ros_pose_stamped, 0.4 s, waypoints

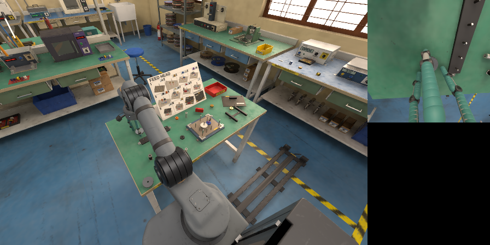R 697 -16 19, 0 0 -100, -71 -71 0, 71. Base. Camera 5 122 762, 56 -40 -72, -58 -81 0
pose: {position: {x: 0.6974, y: -0.0157, z: 0.0186}, orientation: {x: 0.924, y: -0.383, z: 0.000, w: 0.000}}
gripper: {position: 0.0711}
base: {forward: 0.0000, left: 0.0000, turn_left: 0.000}

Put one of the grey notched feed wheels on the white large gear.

pose: {position: {x: 0.6979, y: -0.0160, z: 0.0165}, orientation: {x: 0.924, y: -0.383, z: 0.001, w: -0.001}}
gripper: {position: 0.0441}
base: {forward: 0.0000, left: 0.0001, turn_left: 0.000}
